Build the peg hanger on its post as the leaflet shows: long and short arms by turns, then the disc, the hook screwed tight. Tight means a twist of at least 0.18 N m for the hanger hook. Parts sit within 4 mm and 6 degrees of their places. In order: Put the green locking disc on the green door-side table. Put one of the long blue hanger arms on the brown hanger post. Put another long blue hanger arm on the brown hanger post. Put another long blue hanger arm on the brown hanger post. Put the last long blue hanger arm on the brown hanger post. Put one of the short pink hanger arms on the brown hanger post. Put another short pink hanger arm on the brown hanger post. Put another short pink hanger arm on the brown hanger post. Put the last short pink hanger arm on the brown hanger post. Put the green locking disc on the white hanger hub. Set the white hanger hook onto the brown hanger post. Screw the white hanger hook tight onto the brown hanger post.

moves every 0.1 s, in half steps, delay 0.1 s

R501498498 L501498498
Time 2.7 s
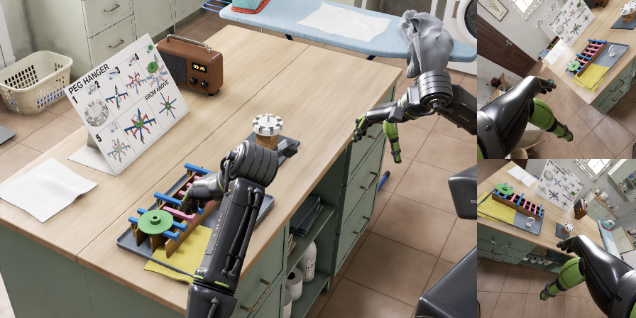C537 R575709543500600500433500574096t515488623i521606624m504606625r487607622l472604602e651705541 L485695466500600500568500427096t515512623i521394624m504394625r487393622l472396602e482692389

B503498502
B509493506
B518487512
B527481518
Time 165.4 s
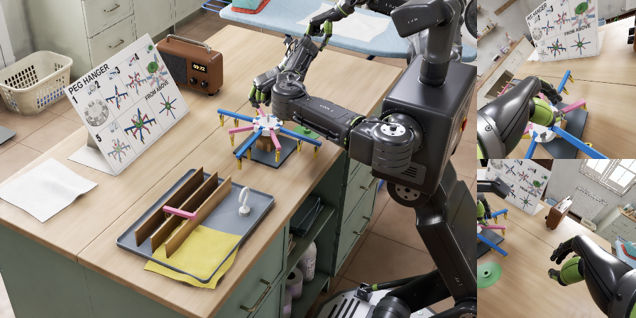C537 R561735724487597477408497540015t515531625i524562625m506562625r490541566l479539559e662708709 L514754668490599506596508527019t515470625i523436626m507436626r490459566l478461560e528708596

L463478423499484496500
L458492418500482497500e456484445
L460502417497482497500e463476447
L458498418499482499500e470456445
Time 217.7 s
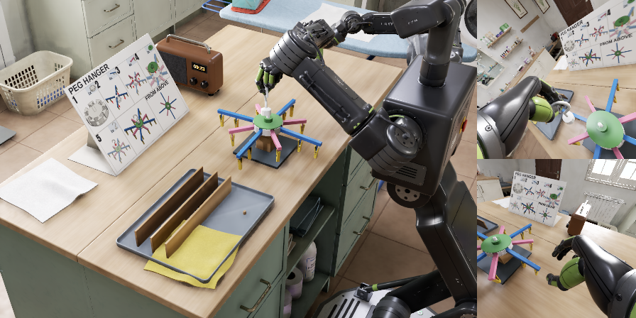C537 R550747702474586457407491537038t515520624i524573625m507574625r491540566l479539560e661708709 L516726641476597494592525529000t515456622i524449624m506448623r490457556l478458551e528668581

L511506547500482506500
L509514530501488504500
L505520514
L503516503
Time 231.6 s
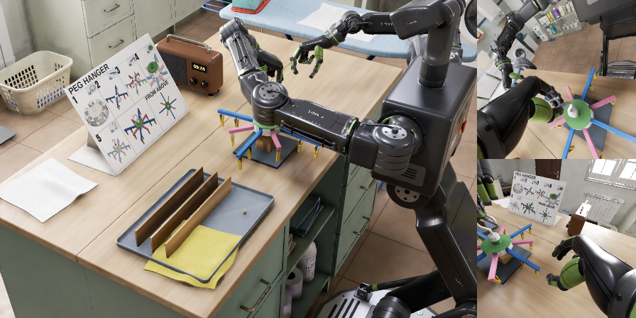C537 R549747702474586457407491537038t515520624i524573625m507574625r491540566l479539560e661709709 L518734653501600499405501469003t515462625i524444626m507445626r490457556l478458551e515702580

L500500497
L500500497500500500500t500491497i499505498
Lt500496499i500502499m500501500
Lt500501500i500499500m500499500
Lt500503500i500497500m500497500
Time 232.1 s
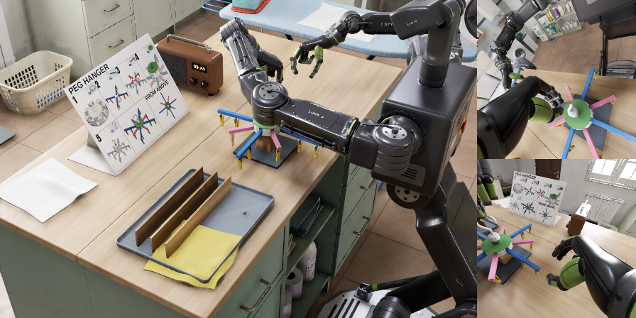C537 R549747701474586456407491537038t515520624i524573625m507574625r491540566l479539560e661709709 L518734653501600499405500470004t515463625i524443626m507444626r490457556l478458551e515702580

Lt500504500i500495500m500495500
Lt500512500i500488500m500488500r500501502l500501501
Lt500522500i499482500m500478500r500502506l501502505
Lt500519499i500482499r500501505l500501504
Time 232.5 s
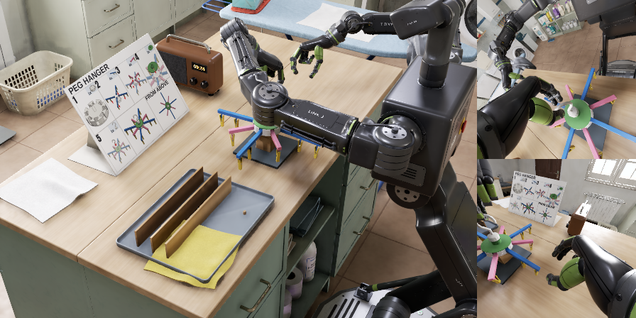C537 R549747702474586456407491537038t515520624i524573625m507574625r491540566l479539560e661709709 L518734653500600499405500470021t515471625i524435626m507436626r490458557l478459551e515702580

Lt500512499m500488499r500501503l501502504
Lr500500502l500501504
Lr500500502l500501504
Lr500500502
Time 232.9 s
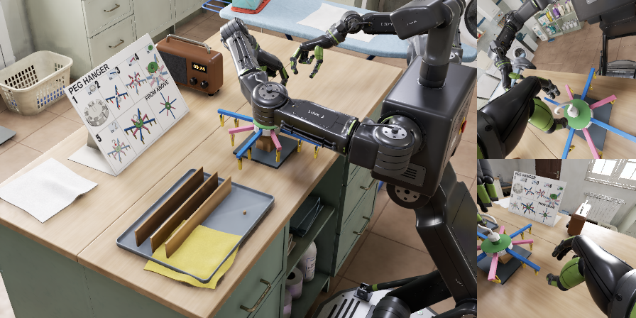C537 R549747702474586457407491537038t515520624i524573625m507574625r491540566l479539560e661709709 L518734653500600499405500470051t515486624i524420625m507420625r490459561l479461556e515702580

Lr500500502
L502498496500494500500r500500502
L500498497500484500500r500500502
L500498497500464500500e480500464
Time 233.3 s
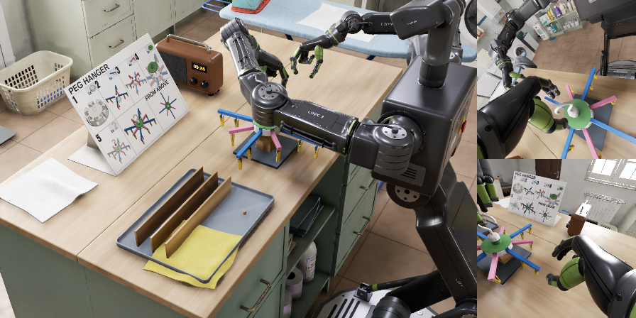C537 R549747702474586456407491537038t515520624i524573625m507574625r491540566l479539560e661709709 L518734653500600499406500466052t515487624i524420625m507419625r490459564l478461559e514702579

L502498496501444501500r500501501
L500498494501426501500
L500502494500414500500e472492424
L503498497501408499500
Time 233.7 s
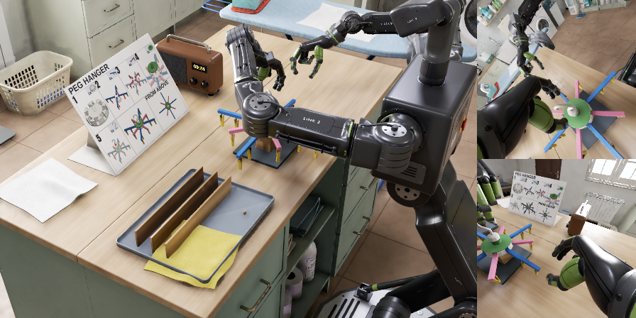C537 R549747701474586456407491537038t515520624i524573625m507574625r491540566l479539560e661707709 L518734652500600499431499428052t515487624i524420625m507419625r490460566l478461559e508703568

L504496496503408500500
L503496497503410500500
L503498497501410499500e503446477
L501498499501410499500
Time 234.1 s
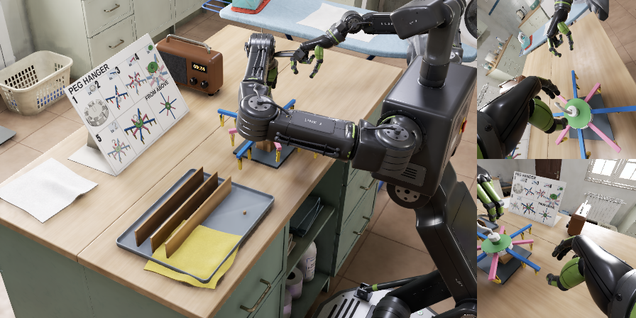C537 R550747701474586457407491537038t515520624i524573625m507574625r491540566l479539560e661708709 L518735652500600500492500400052t515487624i524420625m507419625r490460566l478461559e505696554

L501496499500410500500
L503498497500410500500
L503496497501408501500e528454547
L500498497500408500500
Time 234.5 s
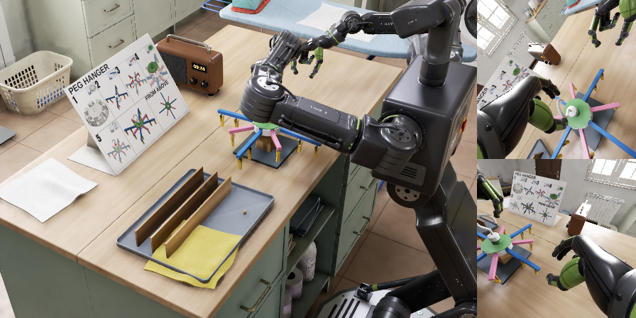C537 R549747702474586456407491537038t515520624i524573625m507574625r491540566l479539560e661708709 L519734652500600500556500417052t515487624i524420625m507419625r490460566l478461559e508685557

L500498497500406500500
L500498497500406500500e543476578
L500496497500406500500
L500496497499412501500
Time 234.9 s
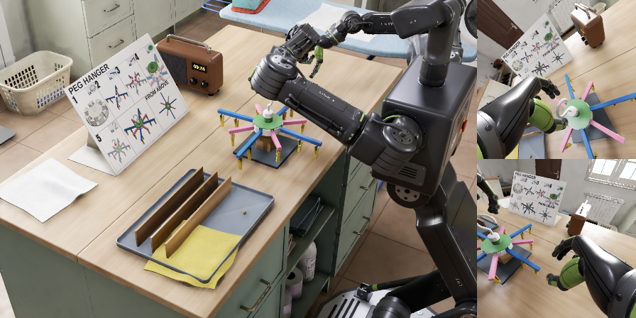C537 R549747702474586457407491537038t515520624i524573625m507574625r491540566l479539560e661708709 L518734652500600501596501472052t515487624i524420625m507419625r490460566l478461559e516678570

L503498497499420501500
L504500496499438499500t500488500i500512500m500512500e524528552
L503498494499460499500
L500498494500478500500t500489500i500511500m500511500
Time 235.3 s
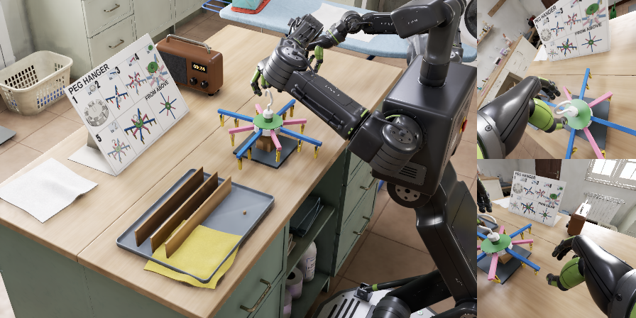C537 R550747702474586456407491537038t515520624i524573625m507574625r491540566l479539560e661708709 L519734653499600500597501524041t515482624i524426625m507425625r490460566l478461559e523680583

Lt500497499i499501500m499501499
L502498496500498500500t500498500i500502500m500502500
Lt500499500i499500500
Lt500495499i500503500m500504500r500500497l501499498
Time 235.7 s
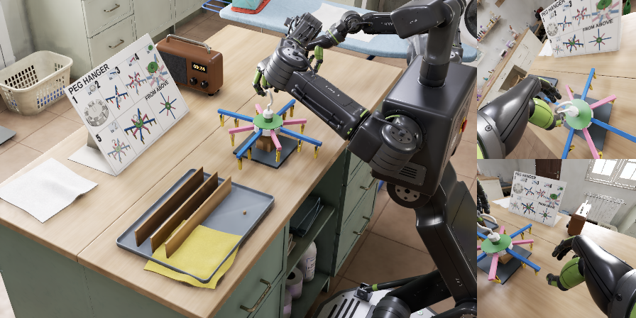C537 R549747701474586457407491537038t515520624i524573625m507574625r491540566l479539560e661708709 L519734652499600500595501531028t515475624i524432625m506431625r490460566l478461559e524681585

Lt500496500i500503500m500504500r500500501l501500501
Li500503500m500504500r500500501
L500498497t500498501i500504501m500504501
Lt500497500m500504500
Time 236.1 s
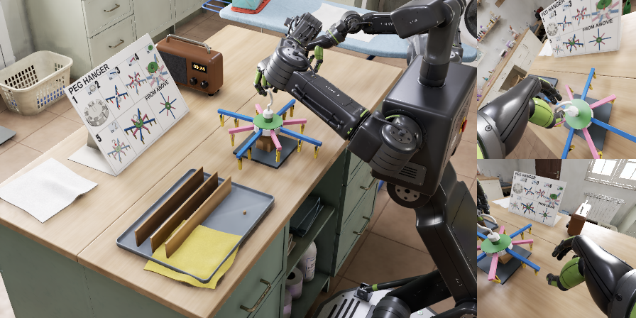C537 R549747702474586456407491537038t515520624i524573625m507574625r491540566l479539560e661708709 L519734652499600500595501531021t515471624i524435625m507436625r490460566l479461559e524681586

Lt500496500i500505500m500505500
Lt500496500i500507500m500506500
Lt500496500m500505500
Lt500496500i500506500m500505500
